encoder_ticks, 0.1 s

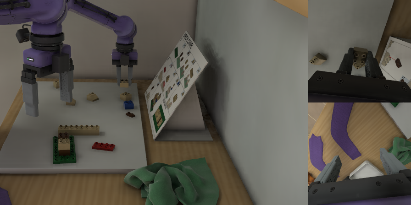R joints 159 55 35 106 88 109 -148, 454 -318 281, 0 0 -100, 56 83 0, 94. L joints 116 38 25 58 -22 -77 -70, 609 449 69, 1 0 -100, 100 2 1, 30. Torso joints 703. Base. Camera 617 -1268 662, 6 93 -37, 100 -5 5
3857,2679,2442,3250,3051,3286,360,94,3366,2480,2335,2708,1802,1174,1251,30,703,0,0,2048

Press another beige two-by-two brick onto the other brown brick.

3857,2679,2442,3250,3051,3285,360,94,3464,2477,2308,2816,1797,1161,1330,20,703,0,0,2048
